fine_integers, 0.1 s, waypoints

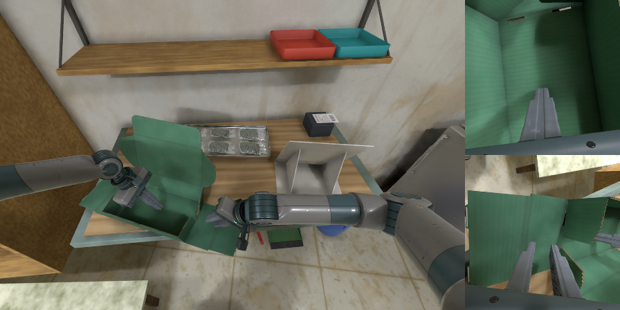R 461 66 872, 26 55 -79, 22 76 61, 25. L 532 278 850, 3 -33 -94, -95 29 -13, 0. Base. Head 0 46. Camera 132 1 1539, 69 0 -72, 0 -100 0
46076,6592,87229,4444,27774,9186,2482,53165,27843,84974,17293,-23743,4222,0,0,0,0,-15,8017

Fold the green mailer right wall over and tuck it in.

42599,2568,87601,4382,27767,10181,3482,53002,27655,83831,17220,-23709,4234,4,2,-13,-7,-15,7863
